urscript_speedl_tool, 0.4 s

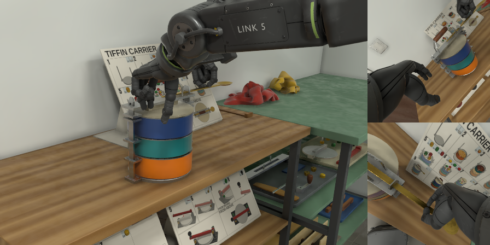R 72 234 1073, 28 91 -30, -65 41 64, 0, tips 15 29 92, 16 46 92, 5 38 53, -9 37 47, -19 35 43. L -44 200 718, -12 98 15, 59 19 -79, 46, tips 13 -10 105, 20 -69 105, 6 -69 105, -8 -34 56, -18 -33 50. Base. Camera 414, 1 29 96, 100 -3 0

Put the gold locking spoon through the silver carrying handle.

speedl(in_tool([0.030, -0.002, 0.003, -0.04, 0.00, 0.00]), a=5) # right
rq_move(255) # right
set_thumb([0.000, 0.000, 0.000]) # right
set_index([0.000, 0.000, 0.000]) # right
set_middle([0.000, 0.000, 0.000]) # right
set_ring([0.000, 0.000, 0.000]) # right
set_little([0.000, 0.000, 0.000]) # right
speedl(in_tool([0.000, 0.000, 0.000, 0.00, 0.00, 0.00]), a=5) # left
rq_move(109) # left
set_thumb([0.000, 0.000, 0.000]) # left
set_index([0.000, 0.000, 0.000]) # left
set_middle([0.000, 0.000, 0.000]) # left
set_ring([0.000, 0.000, 0.000]) # left
set_little([0.000, 0.000, 0.000]) # left
set_base([0.000, 0.000, 0.000])
